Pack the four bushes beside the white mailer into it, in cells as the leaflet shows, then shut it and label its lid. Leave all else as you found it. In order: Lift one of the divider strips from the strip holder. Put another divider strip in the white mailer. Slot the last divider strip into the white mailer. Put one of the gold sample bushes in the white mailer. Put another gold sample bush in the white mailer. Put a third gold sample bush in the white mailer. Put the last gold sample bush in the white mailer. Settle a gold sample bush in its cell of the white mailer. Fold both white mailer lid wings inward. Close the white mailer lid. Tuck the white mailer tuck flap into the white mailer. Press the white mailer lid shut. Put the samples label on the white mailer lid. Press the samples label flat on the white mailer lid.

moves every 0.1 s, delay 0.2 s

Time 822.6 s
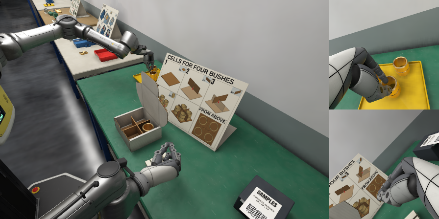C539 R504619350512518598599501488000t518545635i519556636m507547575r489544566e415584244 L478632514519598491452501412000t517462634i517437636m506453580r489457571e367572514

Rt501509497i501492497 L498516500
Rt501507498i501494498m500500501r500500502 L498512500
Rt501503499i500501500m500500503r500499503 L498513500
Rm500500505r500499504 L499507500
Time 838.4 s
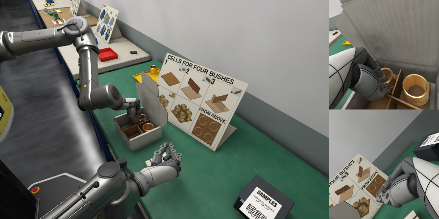C539 R504619350512518598599501488000t517542635i518555635m507547580r489543571e415584245 L471642404522598496477501403000t517457634i518444635m507451568r489453560e409561452

Rt501505499 Lt502474488
Ri500499500 Lt502474488
Rt501504499 Lt502474488
Rt501510497i501493498 Lt502474488
Rt502513496i502489496m500500497r500500497 Lt502474488
Rt502513496i502488496 Lt502474488
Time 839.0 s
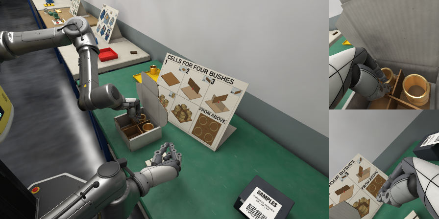C539 R504619350512518598599501488000t517543635i518556636m507547580r489543571e415584245 L471641404522598496477501403000t517457634i518444635m507451568r489453560e409561452

Rt501512496m500500496r500500497 Lt502474488
Rt501511496i501489496m500500497r500500497 Lt502474488
Rt501509497i501492497m500500497r500500497 Lt502474488
Rt500505499i500496499m500500498r500501498 L499500500t501479491i504524487
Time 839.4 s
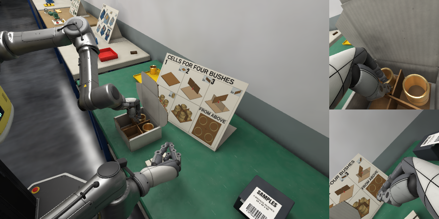C539 R504619350512518598599501488000t518545635i518556636m507547576r489543568e415584245 L471642404522598496477501403000t517457634i518444635m507451568r489453560e409561452

Rt501503499i500501500m500500501r500501501 Lt500492497i501510496
Ri500501500m500500504r500500504 Lt500501500i499500500
Rm500500505 Li500499500
Rr500499503 L498498501i500499500
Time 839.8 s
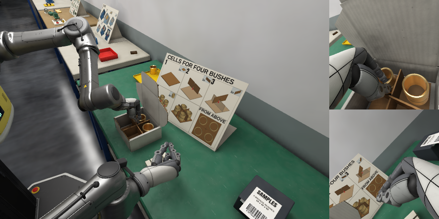C539 R504619350512518598599501488000t517543635i518555635m507547575r489544566e415584245 L471642404522598496477501403000t517459634i518444635m507451568r489453560e409561452

Rt501504499m500500502r500500502 Lt500499500i500499500
Lt500500499i500498500
Rm500500501r500500501
L499498501
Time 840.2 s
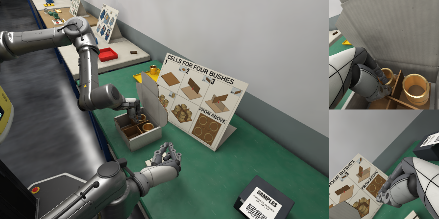C539 R504619350512518598599501488000t517542635i518555635m507547579r489543570e415584245 L471642404522597496477501403000t517461634i518442635m507451568r489453560e409561452

L499490501
L498479501500500501500
L494468503
L489464507501501501500i499499500m500501503r500501503e493475509
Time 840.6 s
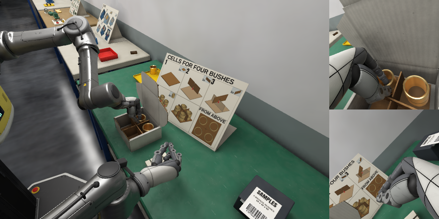C539 R504619350512518598599501488000t517542635i518555635m507547580r489543571e415584245 L471639405522598496477501403000t517461633i518441635m507451568r489453560e409560453

L478476519501503501500t500500501i499498500m500501505r500503506e489478522
L468492533501504501500t500501501i499498500m500501508r500503507e485487537
L463502543501505502500i500498500m500501507r500502507e482493546
L464503547501505503500m500499504e479494546
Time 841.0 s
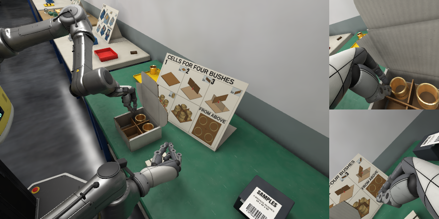C539 R504619350512518598599501488000t517542635i518555635m507547580r489543571e415584245 L465628410521598496474502403000t517461634i517439635m507453571r489455564e405551458

L471503549501505503500m500500502r500500503e476495546
L480504552501505503500m500500502r500500502e473498544
L492503554501506503500m500500502e472499541
L502503556501506503500m500500502
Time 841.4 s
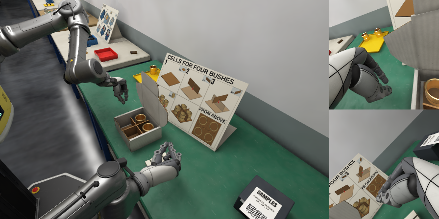C539 R504619350512518598599501488000t517542635i518555635m507547580r489543571e415584245 L452629429518598496467502406000t517461634i517438635m507453577r489457570e396548478

L510501556502505503500m500500502
L515500556502505502500
L517500555501505502500e479503523
L516500555501505501500e480503520
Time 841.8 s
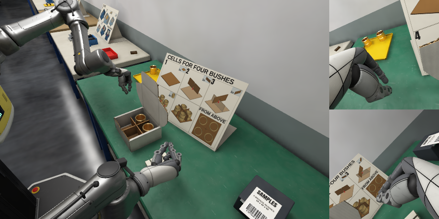C539 R504619350512518598599501488000t517542635i518555635m507547580r489543571e415584245 L454631452513599497459502409000t517461634i517438635m507453580r489457571e385548494

L516500554501505501500e483504517
L516500555501505501500e485506515
L517500555501505501500e488506512
L517501555501505501500e490507509
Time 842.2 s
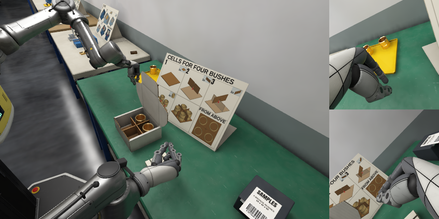C539 R504619350512518598599501488000t517542635i518555635m507547580r489543571e415584245 L461631475509600497452502412000t517461634i517438635m507453580r489457571e376549503

L518500554501505501500e494508507
L518500553501505500500e497509505
L517499554502505500500
L517500554502504501500
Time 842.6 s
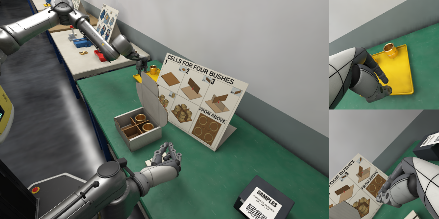C539 R504619350512518598599501488000t517542635i518555635m507547580r489543571e415584245 L469632497506600497446501416000t517461634i517438635m507453580r489457571e371551508

L517500555501504501500
L517501554501505501500
L517500554502505500500e514516493
L517500553502505500500e519519489
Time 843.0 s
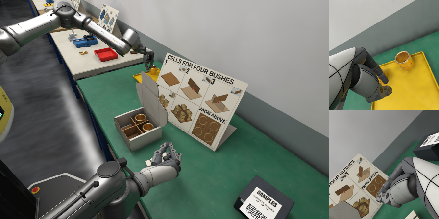C539 R504619350512518598599501488000t517542635i518555635m507547580r489543571e415584245 L476632520503600498440500420000t517461634i517438635m507453580r489457571e371555508

L514499546502504500500e521521487
L511500535501503500500e520521486
L506499519501502500500
L502499506
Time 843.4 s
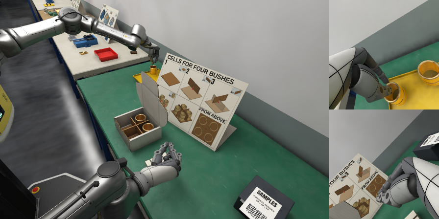C539 R504619350512518598599501487000t517542635i518555635m507547580r489543571e415584244 L482633541501600500435500424000t517461634i517438635m507453580r489457571e377562505

hold
hold
hold
hold
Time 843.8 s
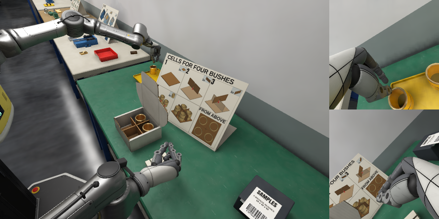C539 R504619350512518598599501488000t517542635i518555635m507547580r489543571e415584244 L484633544501600500434501425000t517461634i517438635m507453580r489457571e380565503

hold
L499499499
hold
hold
hold
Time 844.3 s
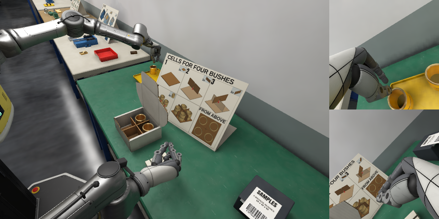C539 R504619350512518598599501488000t517542635i518555635m507547580r489543571e415584245 L484633544501600500434501425000t517461634i517438635m507453580r489457571e380565503

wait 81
L498507500t500502500i500498500
L497515500t499505500i499495500
L497518500
L498515500
L498512500500500499500
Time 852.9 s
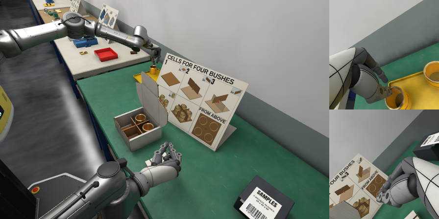C539 R504619350512518598599501488000t517542635i518555635m507547580r489543571e415584245 L484637544501600500434501425004t516464634i517435635m507453580r489457571e381567503

L498510500
L497507500
hold
hold
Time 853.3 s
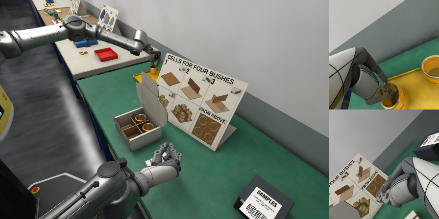C539 R504619350512518598599501488000t517542635i518555635m507547580r489543571e415584244 L484642544501600500434501425007t516466634i517433635m507453580r489457571e381570503

hold
hold
hold
hold
L497499500
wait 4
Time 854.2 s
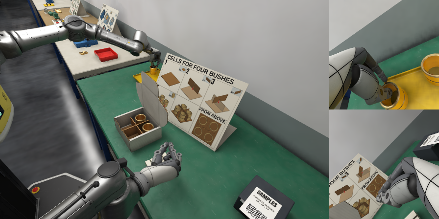C539 R504619350512518598599501488000t517542635i518555635m507547580r489543571e415584245 L483643544501600500434501425007t516466634i517433635m507453580r489457571e381571503

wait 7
Lt500499500
Lt500496500i500503500
Lt501495500
Li501504500
Lt501496500i501504500
Lt500496500
Li500504500
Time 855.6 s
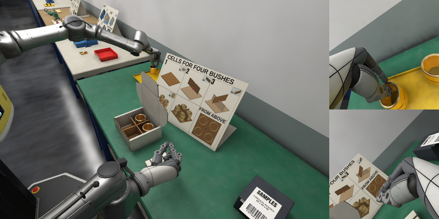C539 R504619350512518598599501488000t517542635i518555635m507547580r489543571e415584245 L483643544502600500434501425001t516462634i517436635m507453580r489457571e381571503

Lt500500501i500504500
Lt500501500i500504500
hold
L498499500t501489497i501508497m500500499r500500499
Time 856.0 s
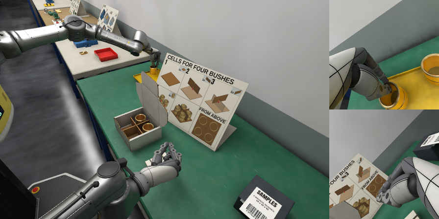C539 R504619350512518598599501488000t517542635i518555635m507547580r489543571e415584245 L483643544502600500434501425000t517460635i517440635m507453580r489457571e381571503

L498499500t502479492i503517492m500500496r500500497
Ri500499500 Lt502481493i503516493
Lt502481493i503516493m500500496r500500497
Rt501511497i501492498m500500499r500500499 L498497500t501482493i503517493m500500497r500500497
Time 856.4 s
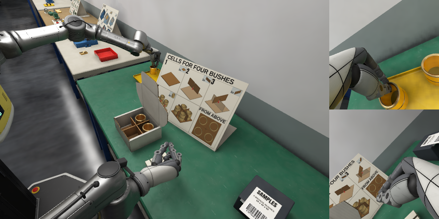C539 R504619350512518598599501488000t517542635i518555636m507547580r489543571e415584245 L483643544501600500434501425000t517458634i518443635m507453578r489457569e381571503

Rt502514496i502488496m500500496r500500497 L498495500t501481493m500500497r500500497
Rt502513496 L499493500t502480492i504518492m500500497r500500497
Rt501506498i501496499m500500497r500500497 L499489500t502480492m500500497r500499497
Rt501505498i500497499r500501499 L498484500t502478491i504520490m500500497r500499497
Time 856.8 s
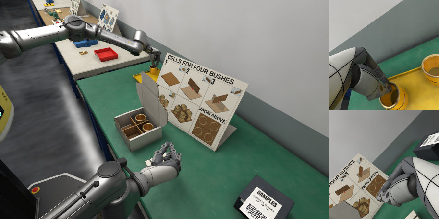C539 R504619350512518598599501488000t517544635i518555636m507547577r489543569e415584244 L484642544502600500434501425000t517458634i518443635m507453574r489457566e380570503

Rt501506498i500496499m500500501r500501500 L497480500t503475489i503523489m500500497r500499497
Rt501511497i501491497m499500500r500501500 L497478499t503471487i504525487m500500497
Rt502512496i502490496m500500498r500500498 L498484498t504469485i506527486m500499498r500499498e505493496
Rt501512496m500500497r500500497 L498492499t504469486m500499498
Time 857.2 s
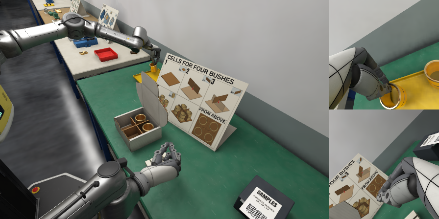C539 R504619350512518598599501488000t517544635i518556636m507547576r489544568e415584244 L484636544502600500434502425000t517458634i518443635m507453570r489455562e380568504

Rt501510497i501491497m501500497r500501497 Lt504469485r500498499
Rt501514495i502486495m500500497r500501498 Lt503469485i505526486
Rt501513495i502486495m500500497r500501497 Lt504469485
Rt501509497i502491497m500501498r500500498 Lt503469485
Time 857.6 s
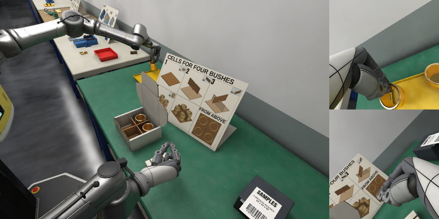C539 R504619350512518598599501488000t518545635i518557636m507547573r489545564e415584244 L484633544502600500434501425000t517458634i518444635m507451568r489454560e380565504

Rt501510497i502490497m500501500r500500499 Lt504469486
Rt501511496i502489496 Lt504469486
Rt501510497i501490497 Lt504469485
Rt500502500i499500500m500499502r500499502 Lt504469485
